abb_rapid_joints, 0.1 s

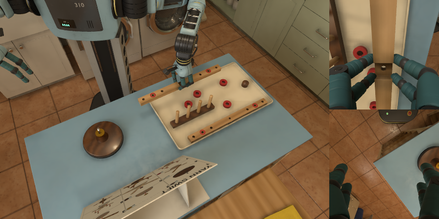R joints 93 43 -65 109 -78 115 159, 411 -157 1106, 0 0 -100, 0 100 0, 112, tips 19 -66 131, 19 66 131, -19 66 131, -19 -66 131. L joints 97 126 -105 137 80 -87 44, 237 440 903, 0 0 -100, -84 -54 0, 23, tips 19 19 130, 19 -21 131, -19 -21 131, -19 19 131. Torso joints 683. Base. Camera 903 401 1689, -55 -3 -83, -6 100 1
T_ROB_R: MoveAbsJ [92.8,42.8,-64.6,109.2,-78.2,115.0,159.4], vmax, fine, tool0;
T_ROB_R: g_MoveTo 111.7;
T_ROB_R: Set_thumb [18.6,-65.9,131.2];
T_ROB_R: Set_index [18.6,65.7,131.2];
T_ROB_R: Set_middle [-18.6,65.7,131.2];
T_ROB_R: Set_ring [-18.6,-65.7,131.2];
T_ROB_L: MoveAbsJ [97.2,126.1,-105.3,137.3,79.9,-86.5,44.4], vmax, fine, tool0;
T_ROB_L: g_MoveTo 23.5;
T_ROB_L: Set_thumb [18.6,18.7,130.4];
T_ROB_L: Set_index [18.6,-20.9,130.9];
T_ROB_L: Set_middle [-18.6,-20.7,131.1];
T_ROB_L: Set_ring [-18.6,19.1,130.6];
Set_torso [682.8];
Set_base [0.0,0.0,0.0];

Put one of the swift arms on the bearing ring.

T_ROB_L: MoveAbsJ [99.0,117.1,-103.1,138.4,83.3,-89.4,54.1], vmax, fine, tool0;
T_ROB_L: g_MoveTo 8.9;
T_ROB_L: Set_thumb [18.6,-1.0,121.6];
T_ROB_L: Set_index [18.6,11.0,115.2];
T_ROB_L: Set_middle [-18.6,12.2,114.4];
T_ROB_L: Set_ring [-18.6,-11.1,115.1];
Set_base [0.0,-0.2,0.0];
